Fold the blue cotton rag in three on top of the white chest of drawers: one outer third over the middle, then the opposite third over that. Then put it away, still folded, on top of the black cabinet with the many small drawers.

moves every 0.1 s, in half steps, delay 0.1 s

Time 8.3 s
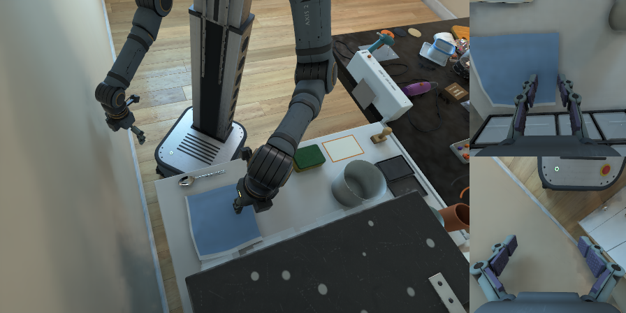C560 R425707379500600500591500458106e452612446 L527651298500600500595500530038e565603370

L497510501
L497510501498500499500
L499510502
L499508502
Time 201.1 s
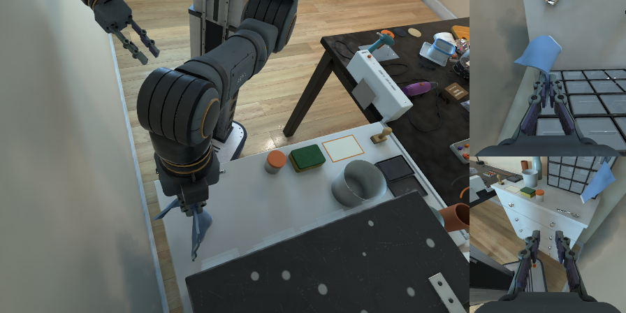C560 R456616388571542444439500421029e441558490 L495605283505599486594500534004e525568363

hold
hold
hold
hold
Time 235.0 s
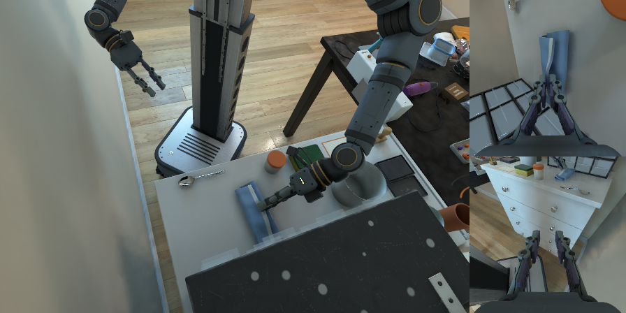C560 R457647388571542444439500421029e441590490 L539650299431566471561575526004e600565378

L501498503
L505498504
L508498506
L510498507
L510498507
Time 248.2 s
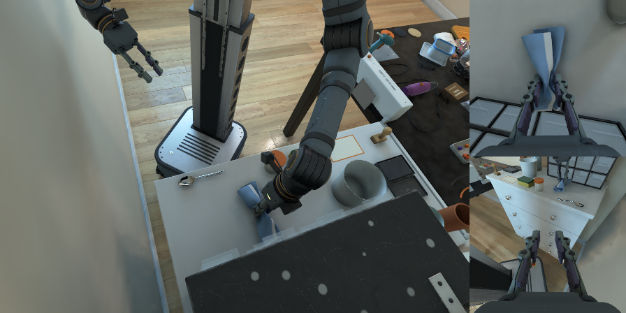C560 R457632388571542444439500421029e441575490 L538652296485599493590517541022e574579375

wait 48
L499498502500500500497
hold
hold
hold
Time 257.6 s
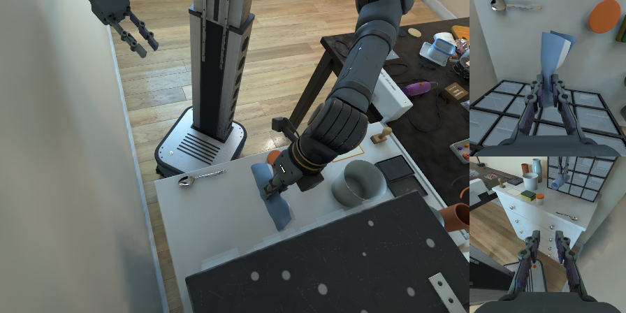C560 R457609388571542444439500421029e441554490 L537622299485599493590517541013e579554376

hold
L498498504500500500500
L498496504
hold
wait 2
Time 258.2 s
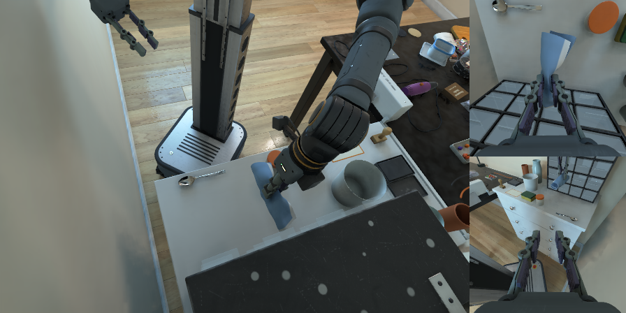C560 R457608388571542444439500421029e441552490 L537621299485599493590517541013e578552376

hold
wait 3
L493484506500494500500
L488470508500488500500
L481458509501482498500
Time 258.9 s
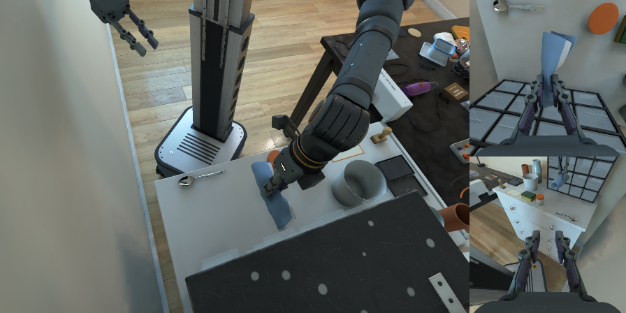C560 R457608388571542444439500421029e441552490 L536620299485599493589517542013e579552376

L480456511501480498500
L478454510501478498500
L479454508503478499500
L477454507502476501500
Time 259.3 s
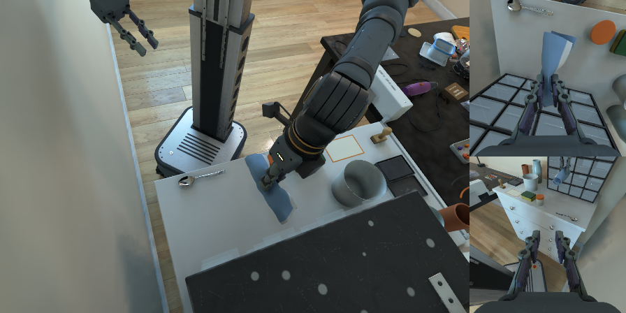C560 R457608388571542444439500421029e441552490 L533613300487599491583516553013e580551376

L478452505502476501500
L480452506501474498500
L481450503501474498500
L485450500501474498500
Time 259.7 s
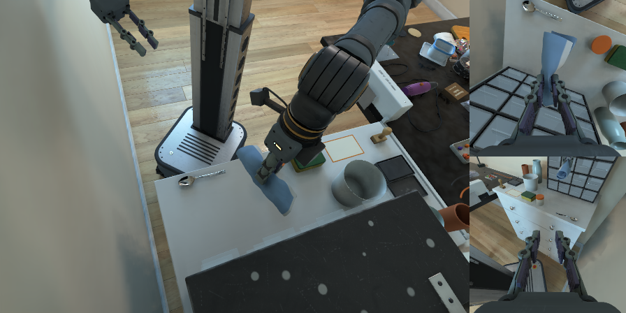C560 R457608388571542444439500421029e441552490 L529604301489599490574515566013e580550375

L490448498501474498500
L495448498501472498500
L495448496500470500500
L496450494499470502500
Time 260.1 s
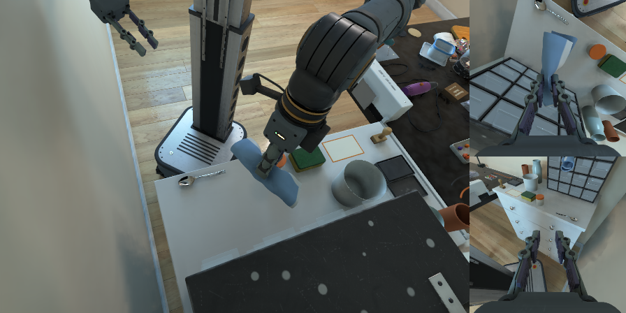C560 R457608388571542444439500421029e441552490 L527595300492599489562514578013e580549372

L497450492499470502500
L496448489500470500500
L494446489500468500500
L493448486500468500500
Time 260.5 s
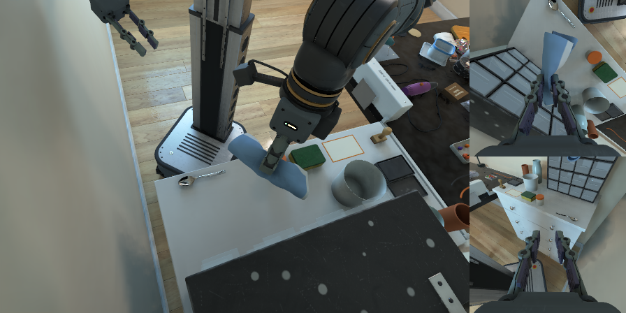C560 R457608388571542444439500421029e441552490 L527586298493599487546514588013e581547368

L493450486500468500500
L493452486500468500500
L493454486500468500500
L491458485500468500500
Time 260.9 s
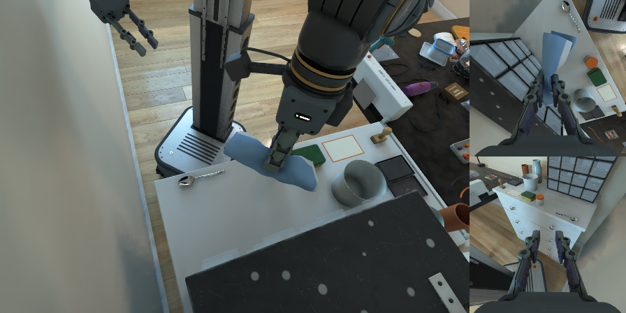C560 R457608388571542444439500421029e441552490 L525578295496599486527515595013e577547363

L490460483500468500500
L492466479498468499500
L498470475498468499500
L509472465496470498500
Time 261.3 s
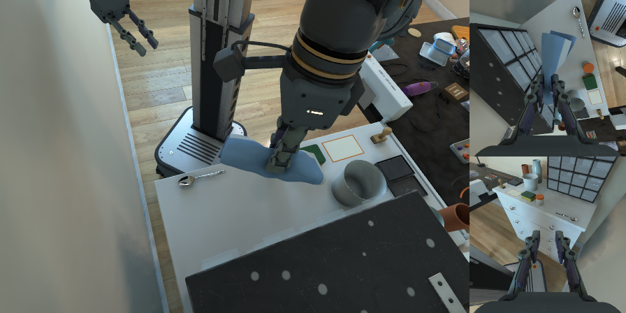C560 R457608388571542444439500421029e441552490 L524571291499599485507515599013e570549359

L521472457496470498500
L531474446496470498500
L537478442497470501500
L540484441496470500500
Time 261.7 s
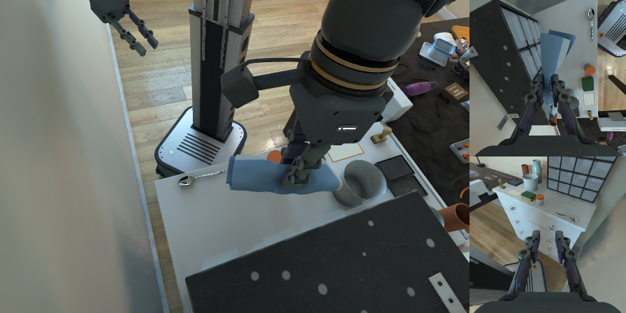C560 R457608388571542444439500421029e441552490 L528567283502599484489516598013e566548353

L539490443496472500500
L536494448496480498500
L534496449498486499500
L531496455498492499500
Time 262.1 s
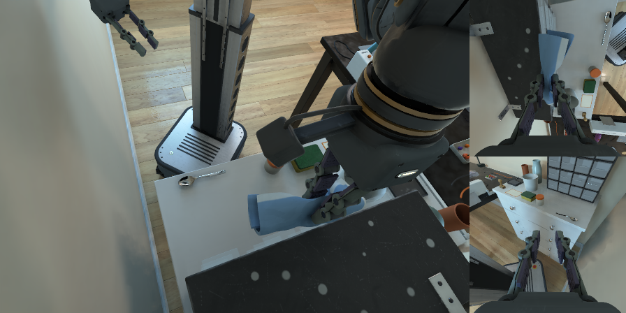C560 R457608388571542444439500421029e441552490 L535565272504599484473517595013e565544348

L530496457498494499500
L528496458
L527498459498498499500
L528498462498496499500
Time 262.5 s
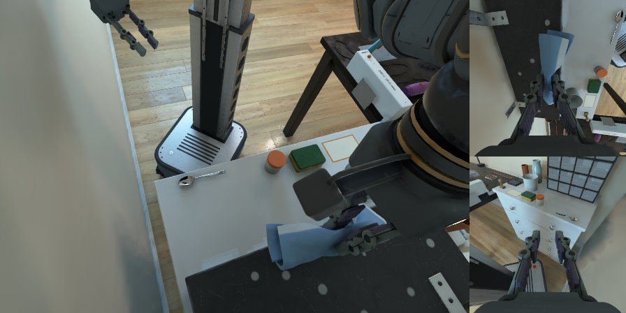C560 R457608388571542444439500421029e441552490 L540565264505599484470516594013e562541344

L527498464
L526500466498496499500
L524502467
L521504468498498499500
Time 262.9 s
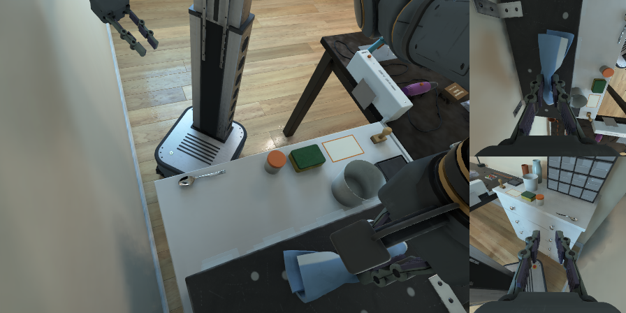C560 R457608388571542444439500421029e441551490 L545565257505599484467516593013e560538340

L519502471498498499500
L512500483
hold
hold
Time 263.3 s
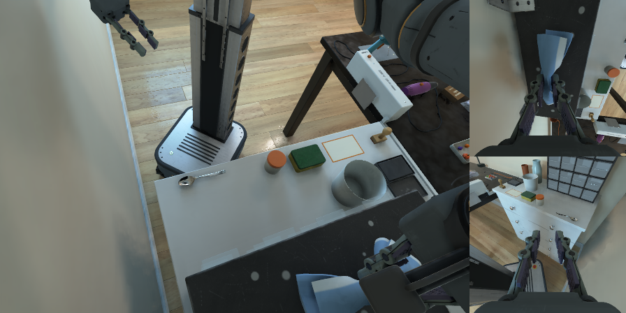C560 R457608388571542444439500421029e441551490 L548566252505599485466516593013e558536337

hold
hold
L499498502
hold
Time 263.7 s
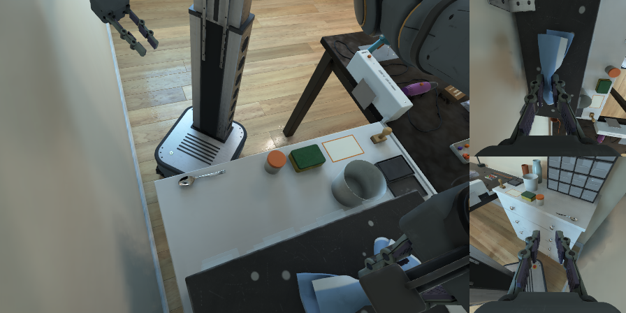C560 R457608388571542444439500421029e441551490 L548566252505599484466517593013e558536337

hold
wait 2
L498502504
L500508504
L501512503
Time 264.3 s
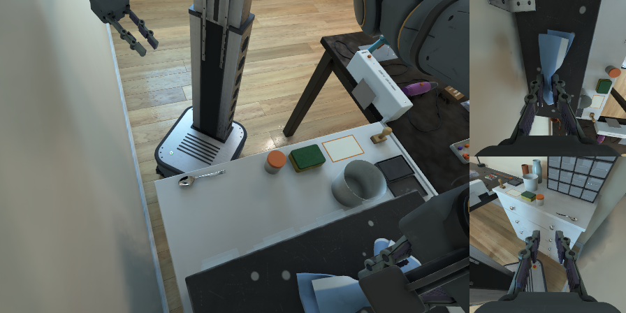C560 R457608388571542444439500421029e441551490 L548566252505599484466517593013e558536337

L501514503
L501516503
L499518506
L498520505503500499500
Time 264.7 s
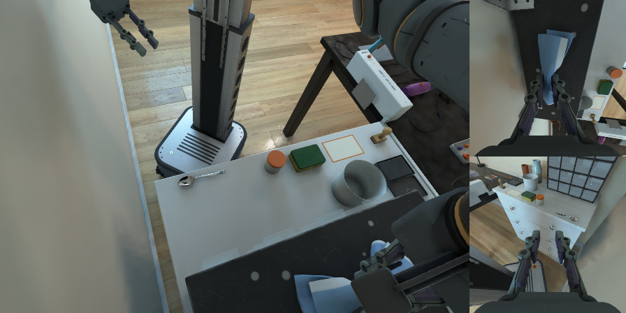C560 R457608388571542444439500421029e441551490 L549569252505599484466517593013e558537338

L497518507
L496518509502500501500
L497516512502500501500
L496516514504500502500
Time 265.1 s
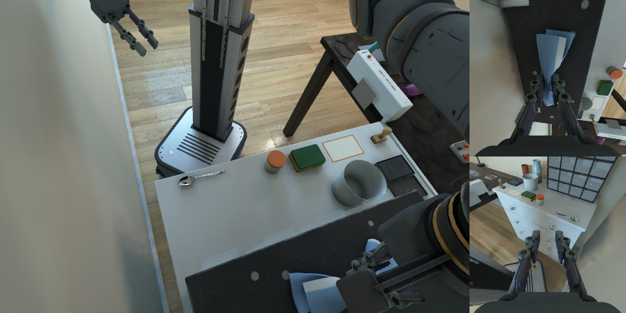C560 R457608388571542444439500421029e441551490 L548573252506599485466516593013e557538339

L495514515
L493512515504500502500
L494508513
L497504507
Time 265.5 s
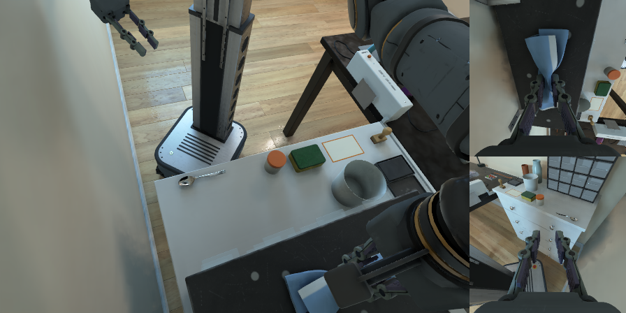C560 R457608388571542444439500421029e441551490 L548577254505599487466514593013e558539340

hold
hold
hold
L498498504502500501505
L498498505502500501511
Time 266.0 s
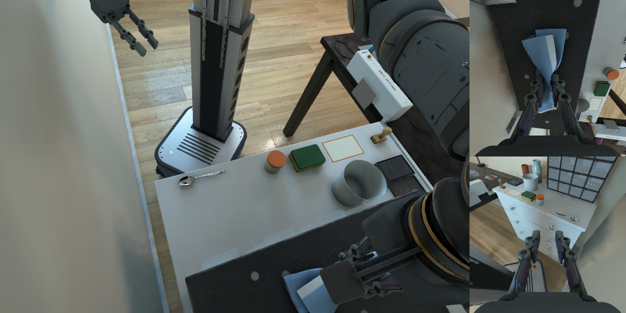C560 R457608388571542444439500421029e441552490 L547577255504599488466513593013e558539340

L498498505504500502500
L498498505502500501511
L498498504504500502500
L500500504502500501505
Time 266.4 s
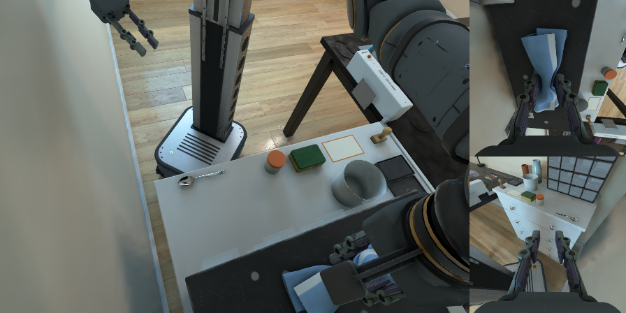C560 R457608388571542444439500421029e441552490 L547578255504599490466511593030e558539340

L500500504504500502500
L500500504502500501506
L498498504502500501500
L498498504502500501506
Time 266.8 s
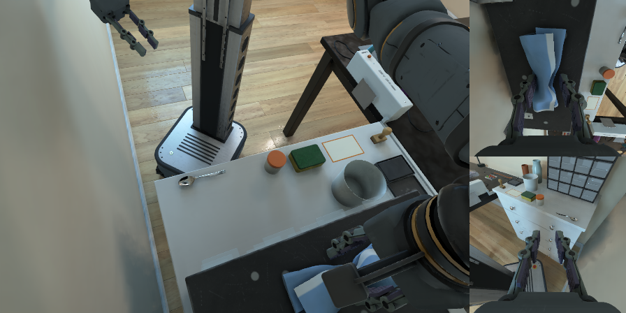C560 R457608388571542444439500421029e441552490 L547578256503600492466509594043e557539339

L498498504504500502500
L499498502
hold
hold
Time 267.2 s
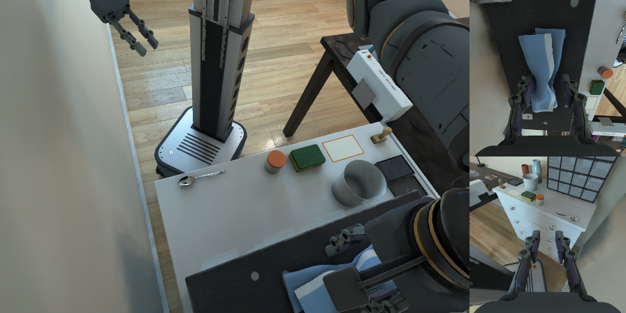C560 R457608388571542444439500421029e441551490 L547578255502600493466507594050e556538338

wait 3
L501498503502498501506
L501500503502498501512
hold
L498502504502500501517
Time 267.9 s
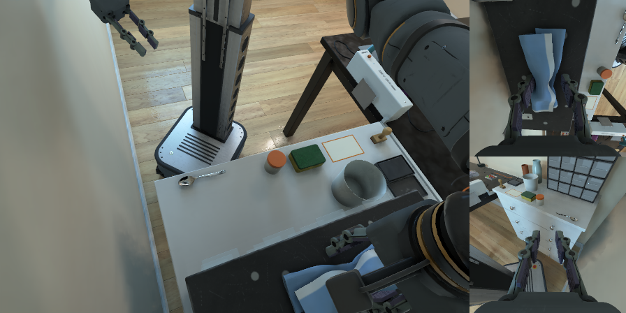C560 R457608388571542444439500421029e441551490 L547578255502600494465506594055e556538338

L498502504
L498502504502500501506
L499500502
L499500502503500499505
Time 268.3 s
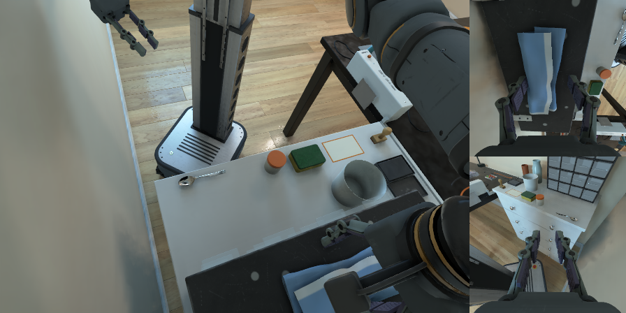C560 R457608388571542444439500421029e441551490 L547579255501600495465505594074e556537338

L501500503
L501502503
L501500503500500500500
hold
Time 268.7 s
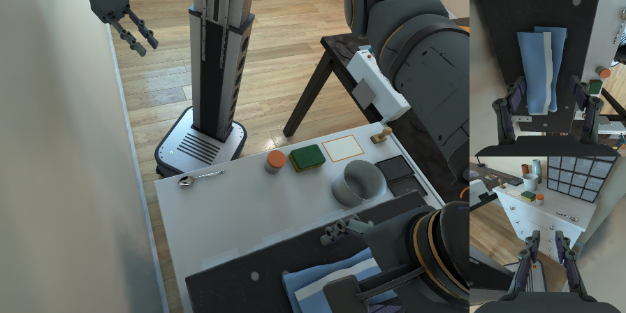C560 R457608388571542444439500421029e441551490 L548580255502600497465504594080e555537337

hold
hold
hold
L498496504
hold
hold
L500496504
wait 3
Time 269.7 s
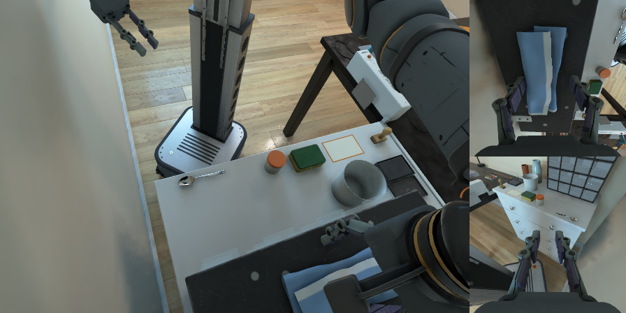C560 R457608388571542444439500421029e441551490 L548580255501600497465504594080e555537337

L499498502500502500504
L499496502498502499508
L500496500
L500492500
L500488500
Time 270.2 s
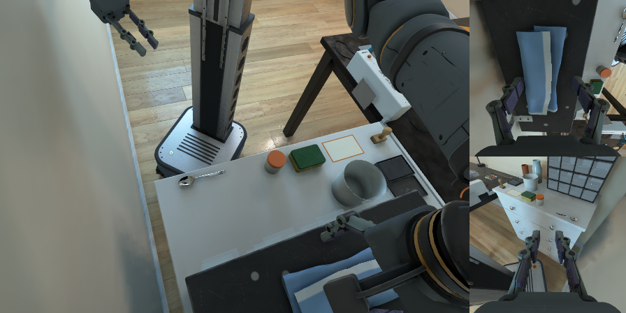C560 R457608388571542444439500421029e441551490 L548580255502600496466504594087e555537337

L500484500
L499478502497500501500
L498472504496500500500
L499462506495500498500
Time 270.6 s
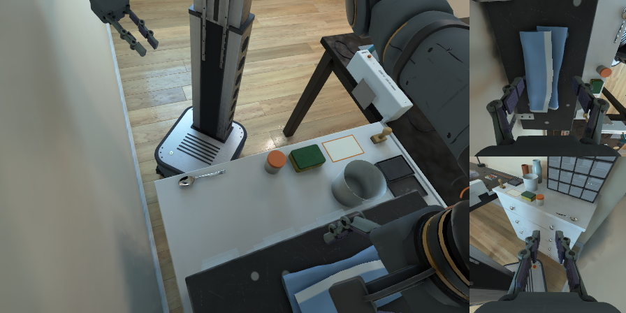C560 R457608388571542444439500421029e441551490 L548577254502600496466505594088e555536337

L499454508493500497500
L498446510493500497500
L496444514493500497500
L494446517495500498500
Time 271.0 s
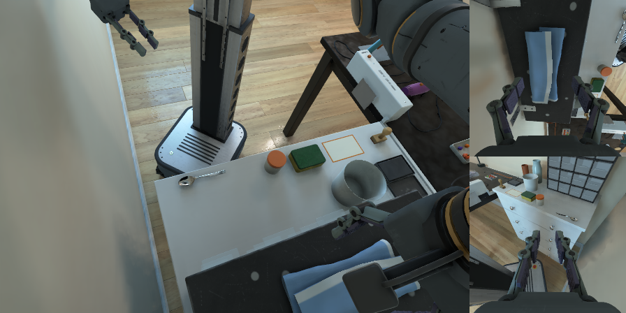C560 R457608388571542444439500421029e441551490 L548570255503600491466509594088e558536338

L493454521495500498500
L494470517
L498484510
hold
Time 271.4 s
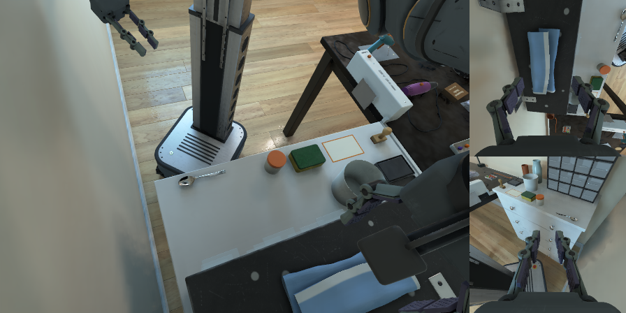C560 R457608388571542444439500421029e441552490 L547562258505599487466514593088e560536339

hold
hold
L493492516494500499500
L485486533488500497500
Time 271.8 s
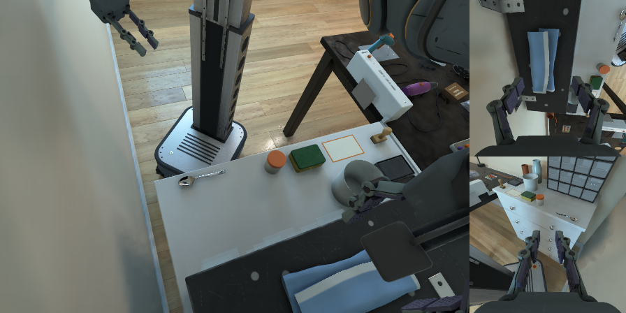C560 R457608388571542444439500421029e441552490 L547562258505599488466513593088e560536338

L479482547483500494500
L475480555481500494500
L472482558479500493500
L470484561479500493500
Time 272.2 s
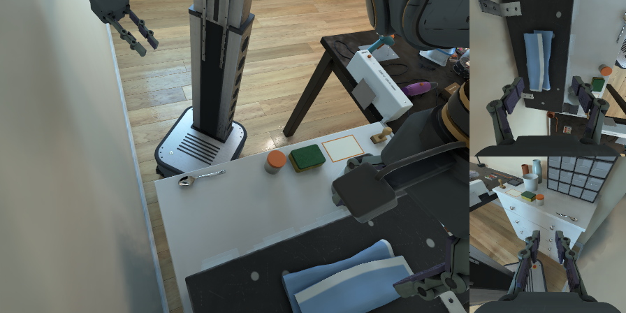C560 R457608388571542444439500421029e441551490 L544559264508597478467523591088e567539344

L470488563481500494500
L470490563481502494500
L472492562483502494500
L471492559483500494500
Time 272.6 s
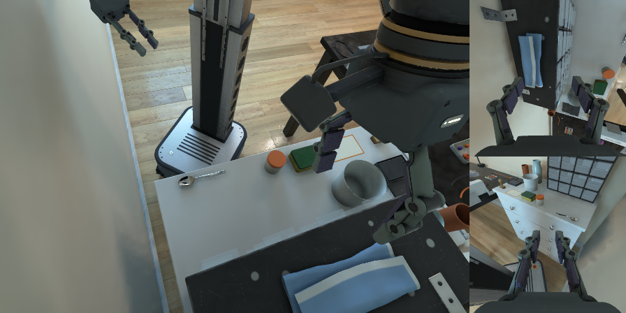C560 R457608388571542444439500421029e441552490 L538557275512593465468537587088e575541352

L474494554485500495500
L477496547487500494500
L484498530493500497500
hold
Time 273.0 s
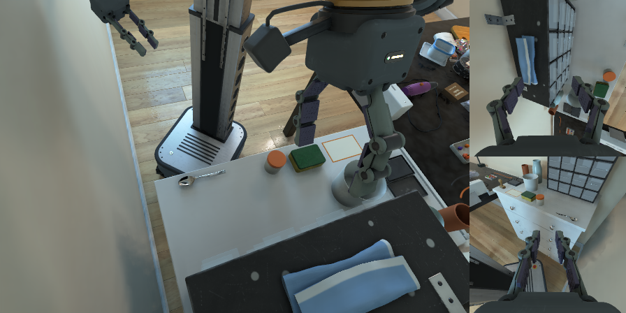C560 R457608388571542444439500421029e441552490 L534556284516588456470547583088e579542358

hold
hold
L501498503
hold
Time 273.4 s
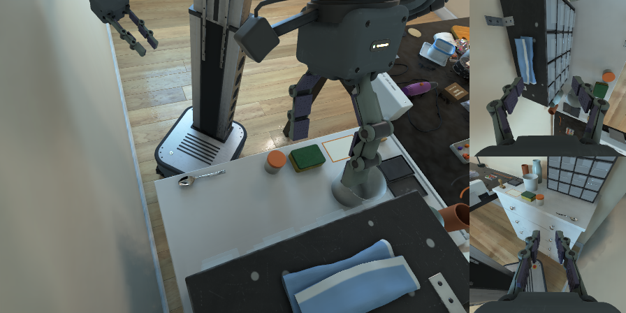C560 R456608388571542444439500421029e441552490 L533556286516588455470548582088e578544359

hold
hold
hold
hold
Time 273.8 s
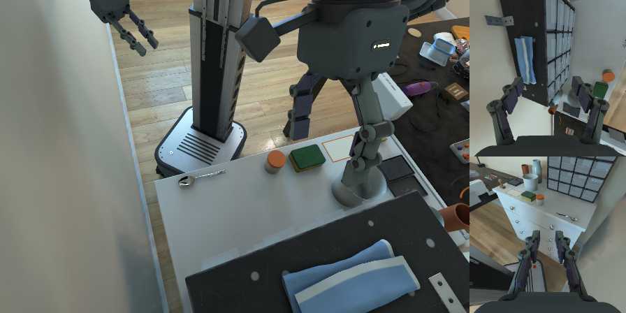C560 R457608388571542444439500421029e441552490 L533556286516588455470548583088e578543359

hold
hold
hold
hold
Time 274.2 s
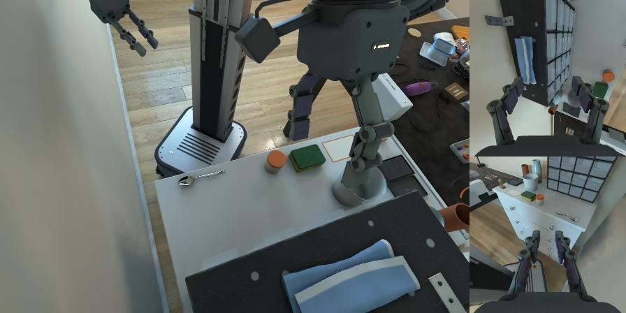C560 R457608388571542444439500421029e441552490 L533556286516588455470548583088e578543359

hold
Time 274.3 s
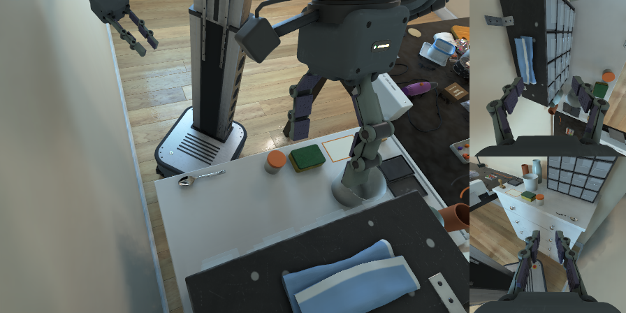C560 R457608388571542444439500421029e441552490 L533556286516588455470548583088e578543359

hold
hold
hold
hold
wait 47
done
